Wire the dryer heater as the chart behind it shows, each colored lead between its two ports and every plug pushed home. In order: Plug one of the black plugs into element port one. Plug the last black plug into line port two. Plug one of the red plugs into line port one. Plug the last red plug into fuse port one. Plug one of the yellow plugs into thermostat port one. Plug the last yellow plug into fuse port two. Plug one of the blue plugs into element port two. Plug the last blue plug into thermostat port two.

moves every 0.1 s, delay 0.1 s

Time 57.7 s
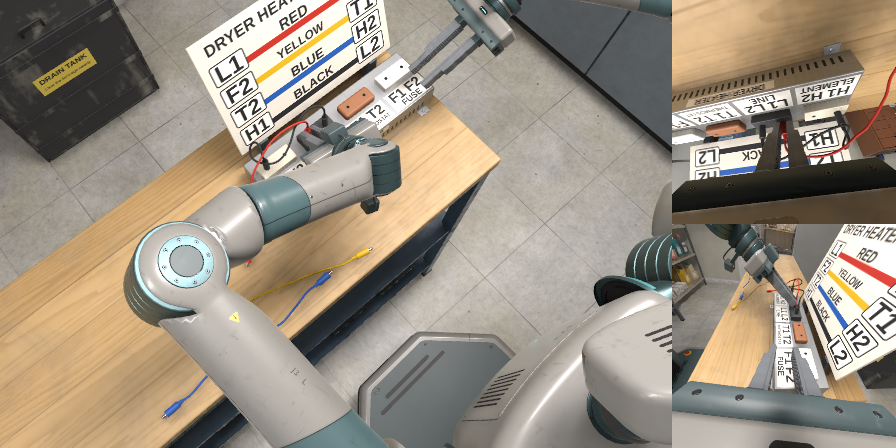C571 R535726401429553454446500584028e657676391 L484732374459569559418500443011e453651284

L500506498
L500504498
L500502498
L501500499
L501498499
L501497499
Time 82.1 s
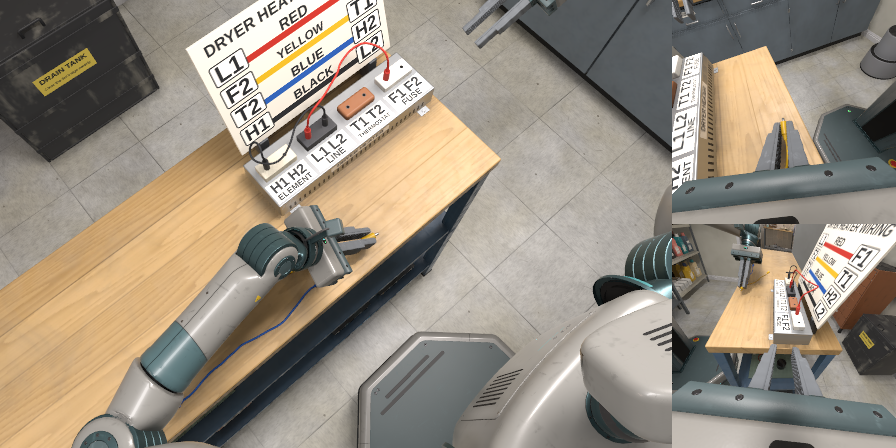C571 R563727425429553454446500584028e663678389 L513744330558575533544505410010e424703240

L521489540504510515500
L523490542505511516500e523472567
Re496499502 L523492543505511517500
L523493542505511518500
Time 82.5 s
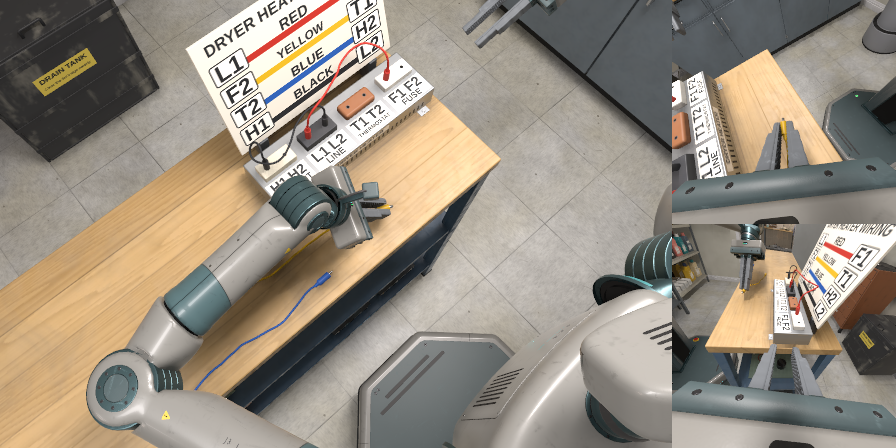C571 R563727425429553454446500584028e663679389 L522741346547584529529517406010e431694261

L523495541505512518500
L524496539505512518500
L523496538505513518500
L521496537505513518500
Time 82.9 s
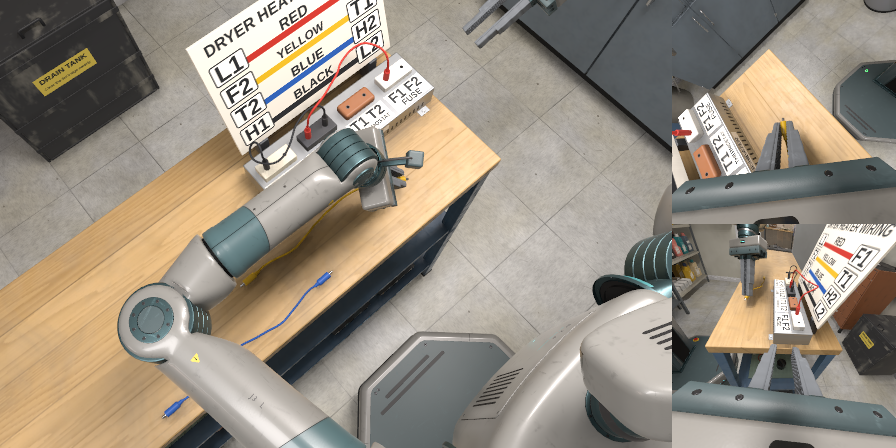C571 R563727425429553454446500584028e663678389 L528740358535590528513525404010e443685280

L519496535505513519500
L516495533505513519500
L513494528505513519500
L509493525505513519500
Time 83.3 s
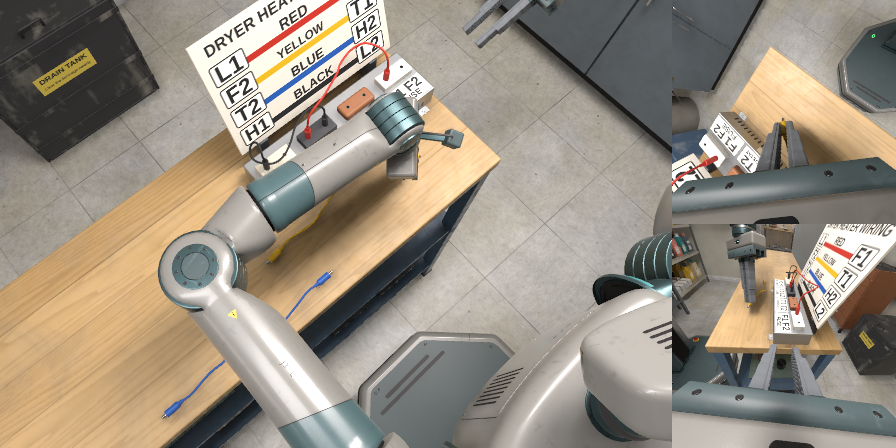C571 R563727425429553454446500584028e663678389 L535738370517594529490531405010e457677294

L505493519505513519500
L501491515505513519500
L496489511505513519500
L492486509505513520500
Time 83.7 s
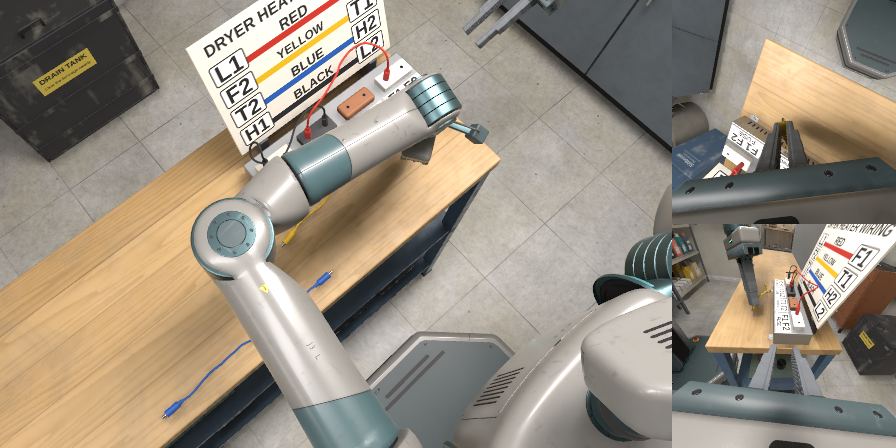C571 R563727425429553454446500584028e663678389 L535736375504595532472531409010e466669300

L486484508505513520500
L483482508505514519500
L478480509505514519500
L475479510505513519500
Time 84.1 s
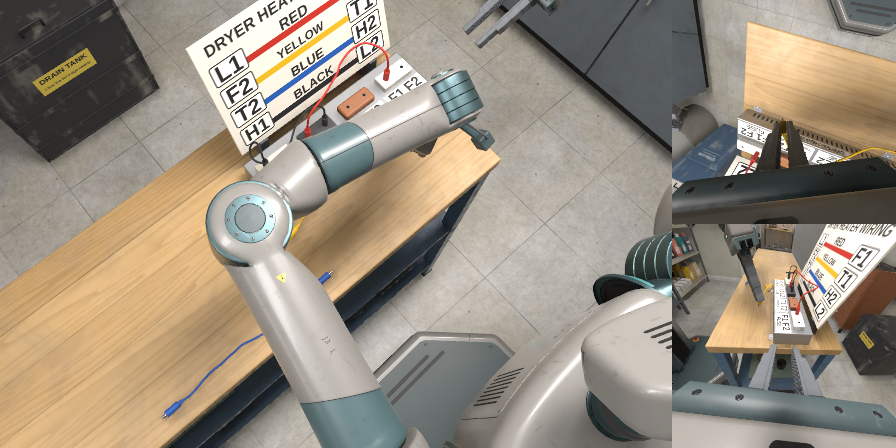C571 R563727425429553454446500584028e663678389 L530731379488592538451528417010e470660301

L473479511505513519500
L472480512504513519500
L469483512504513519500
L468486512504513519500
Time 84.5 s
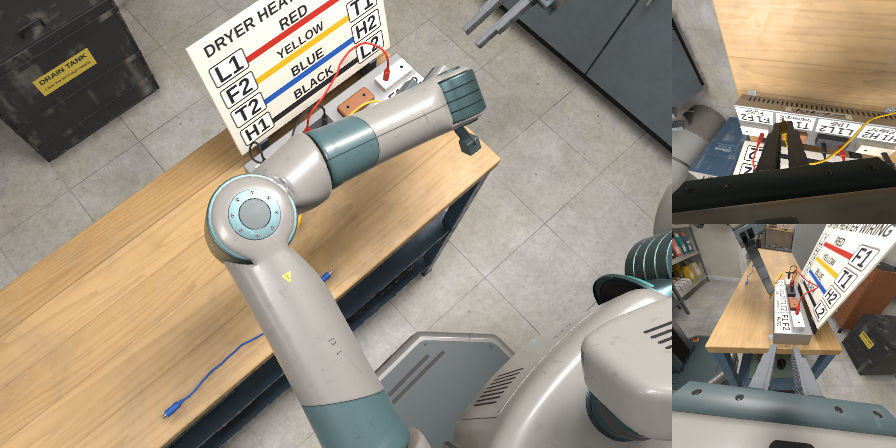C571 R563727425429553454446500584028e663678389 L521725383475586545434520427010e472653300

L467491512505513519500
L469496512505512518500
L471502511504511516500
L474506509503509513500
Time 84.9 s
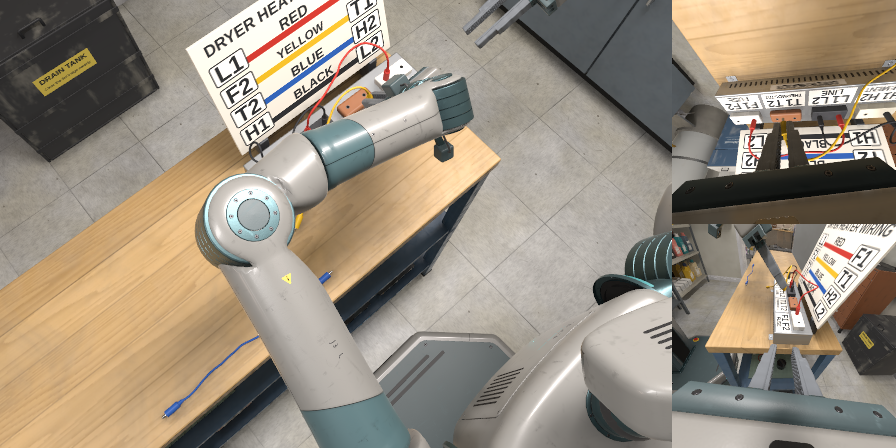C571 R563727425429553454446500584028e663678389 L511723388466577554422508438010e470650298

L478509507503507510500
L482509506502506508500
L487507504502504506500
L491504502501503504500
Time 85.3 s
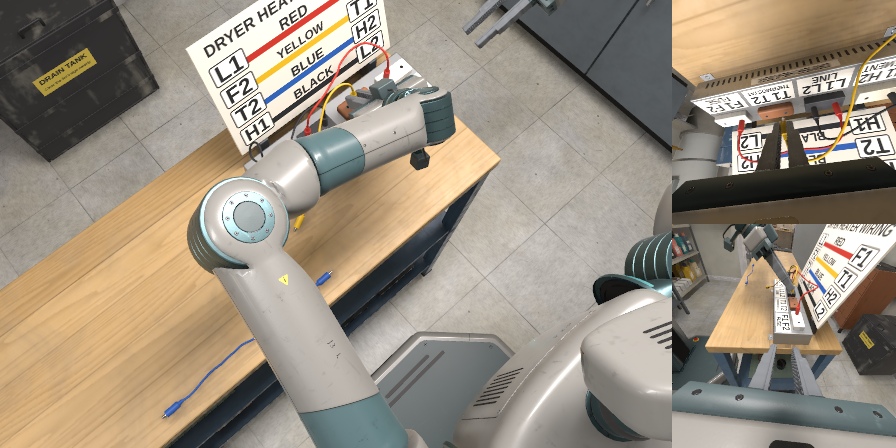C571 R563727425429553454446500584028e663678389 L504726390462572558417501445010e468651297

L495502499
hold
L499499498
hold
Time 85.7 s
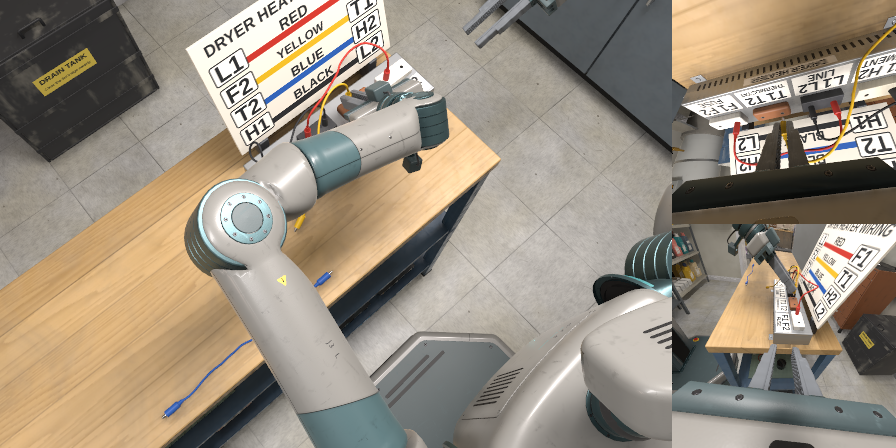C571 R563727425429553454446500584028e663678389 L503727390462571559416500446010e468652297

hold
hold
hold
hold
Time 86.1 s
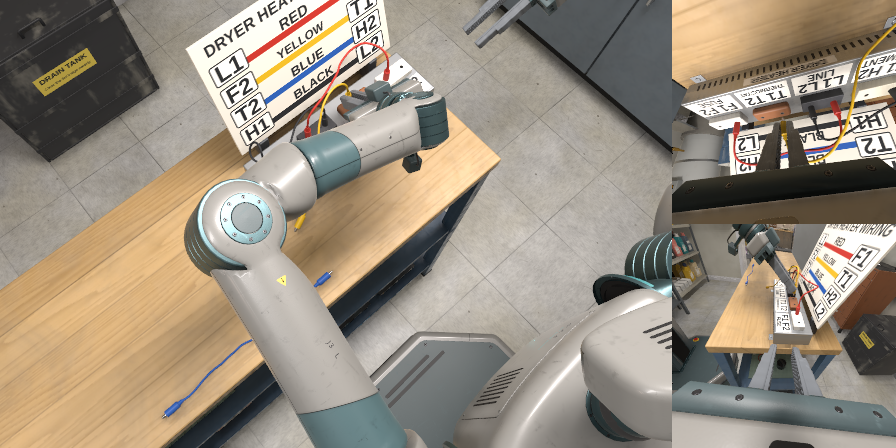C571 R563727425429553454446500584028e663678389 L503727390462571559416500446010e468652297

L500500499
L500501499
L500503499
L500504499
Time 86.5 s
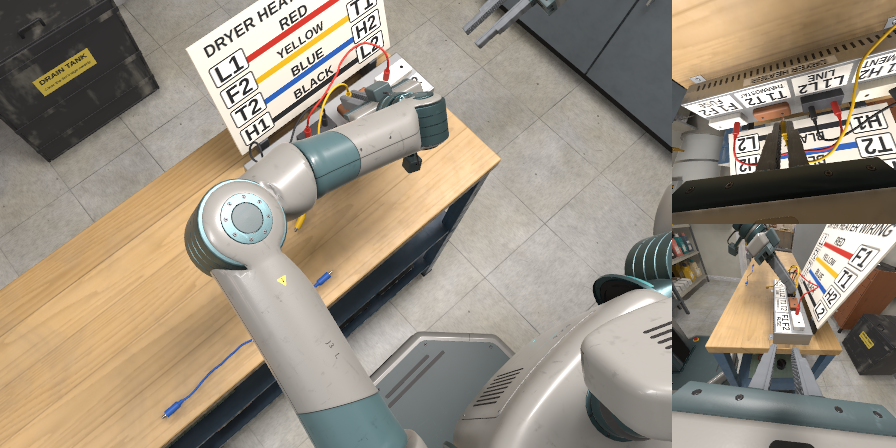C571 R563727425429553454446500584028e663678389 L503728391462571559416500446010e468652297

L500505499
L500504499
hold
hold
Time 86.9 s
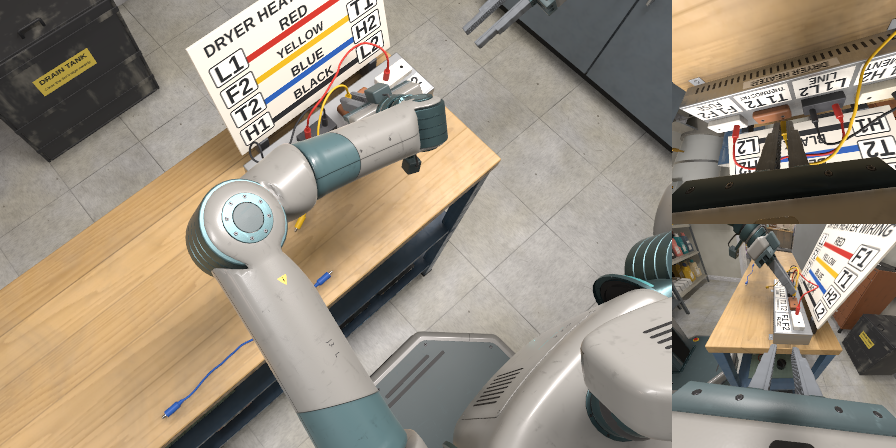C571 R563727425429553454446500584028e663678389 L503729391462571559416500446010e468653298

hold
hold
hold
L500500498
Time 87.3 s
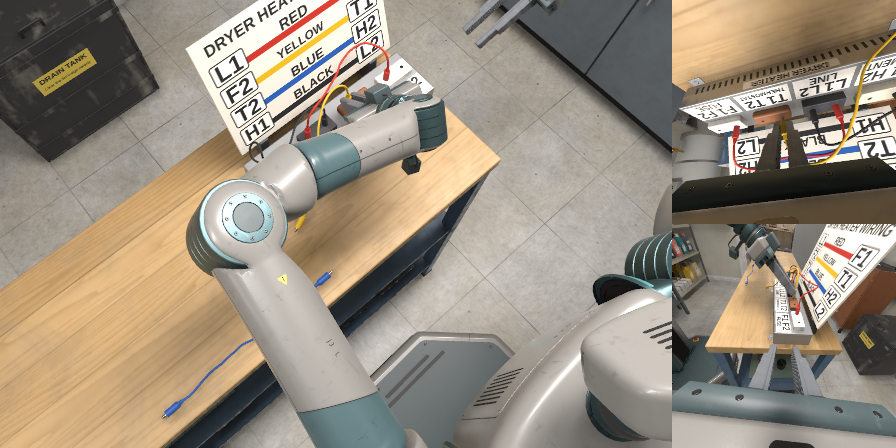C571 R563727425429553454446500584028e663678389 L503730391462571559416500446010e468653298

L500501498
L500502498
L500502498
L500503498
L501505498
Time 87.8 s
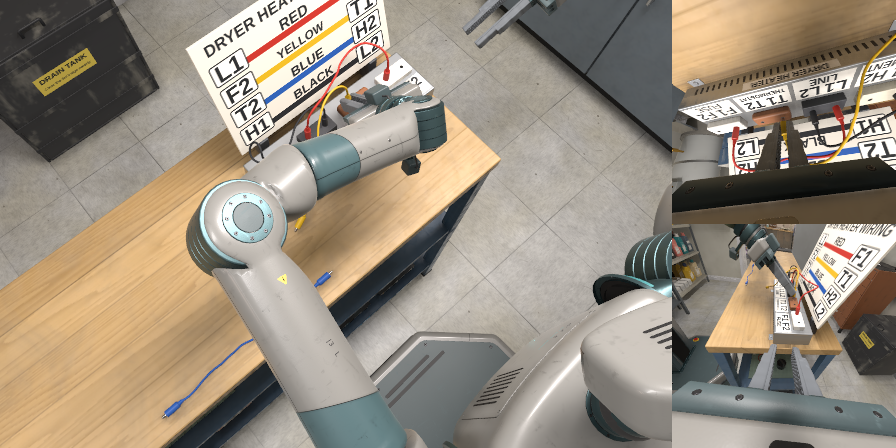C571 R563727425429553454446500584028e663678389 L503730391462571559416500446010e468654298

L500507498
L500509498
L500511498
L500512499
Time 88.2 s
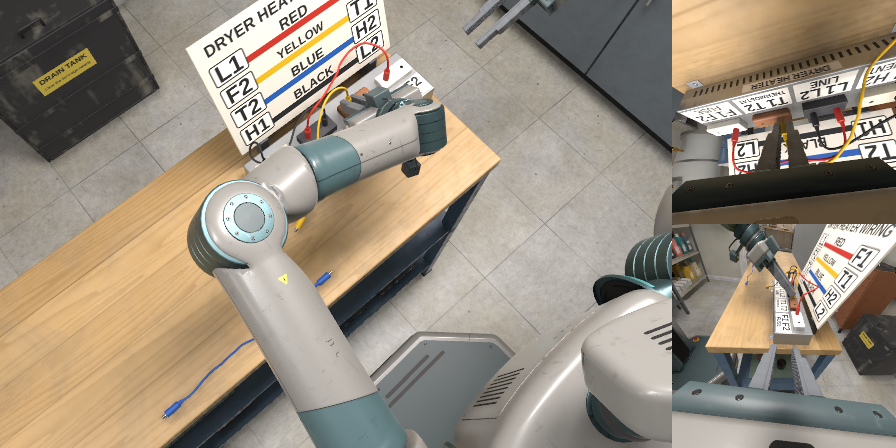C571 R563727425429553454446500584028e663678389 L503731391461570560416500445010e468655298

L500512499
L500510498
hold
hold
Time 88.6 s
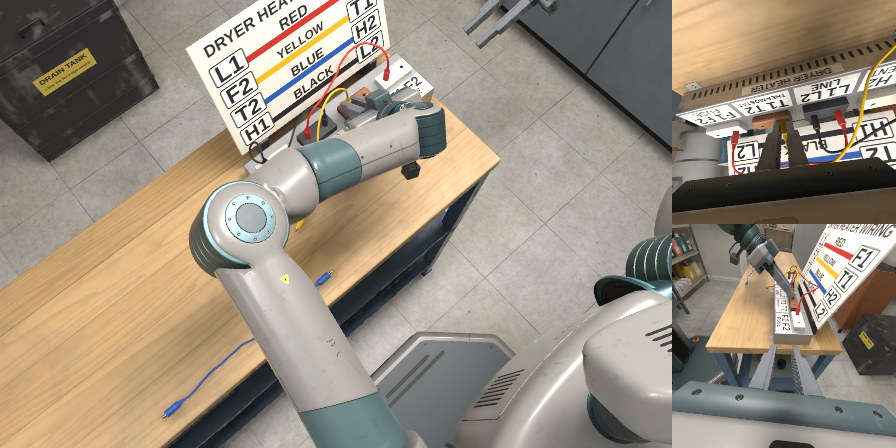C571 R563727424429553454446500584028e663678389 L503732391461569560416500446010e468656299

hold
L500508498
L500506498
L500503498
L500500498
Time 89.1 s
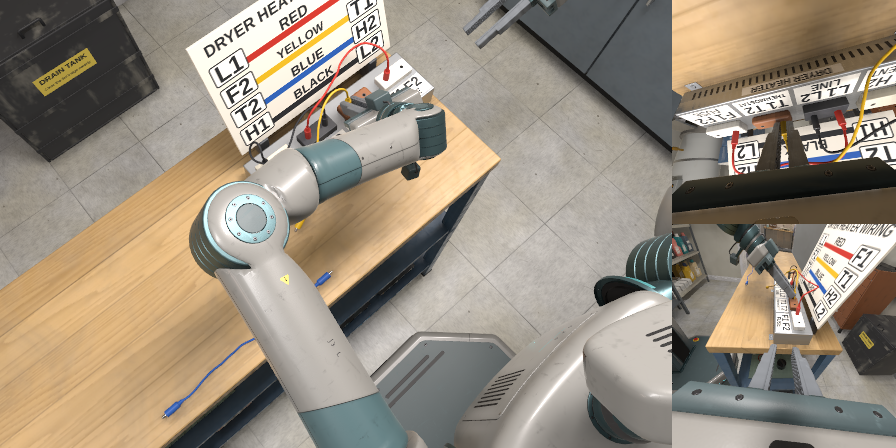C571 R563727425429553454446500584028e663678389 L503732391461569560416500446010e468656298

L500498498
L501497498
L501496498
hold
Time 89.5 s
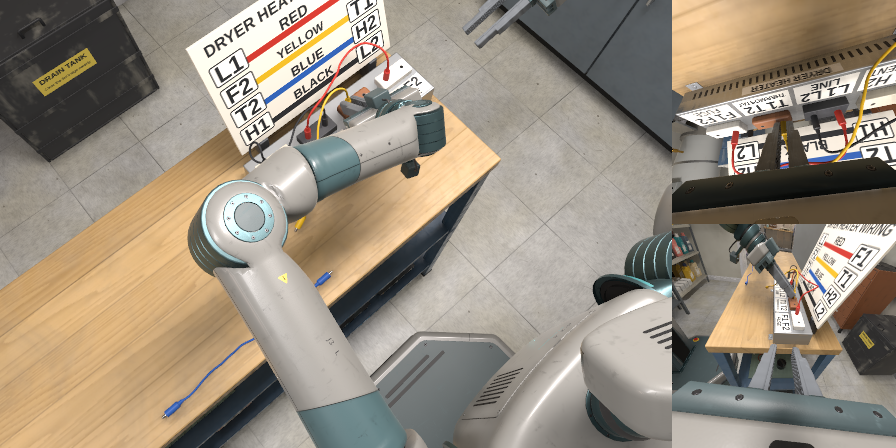C571 R563727425429553454446500584028e663678389 L503732391462571559416500446010e468655298

hold
L500498498501500500516
L500499498
hold
